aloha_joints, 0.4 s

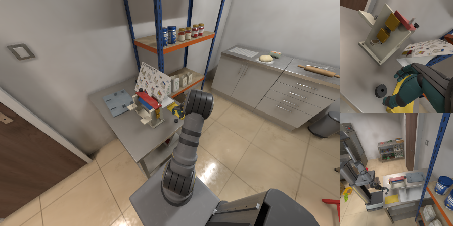R joints 65 33 9 103 52 34 -100, 384 -334 74, 0 0 -100, 100 0 0, 51, tips 12 8 105, 18 72 106, 3 71 105. Torso joints 583. Base. Head -43 47. Camera -2 103 716, 50 -47 -73, -69 -73 0
[1.134, 0.583, 0.149, 1.805, 0.909, 0.595, -1.751, 0.64, 0.012, 0.008, 0.105, 0.018, 0.072, 0.106, 0.003, 0.071, 0.105, 0.583, 0.000, 0.000, 0.000, -0.755, 0.812]

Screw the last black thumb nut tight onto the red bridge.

[1.140, 0.602, 0.159, 1.809, 0.922, 0.576, -1.774, 0.64, 0.012, 0.007, 0.105, 0.018, 0.072, 0.106, 0.003, 0.072, 0.105, 0.583, 0.000, 0.000, 0.000, -0.754, 0.812]
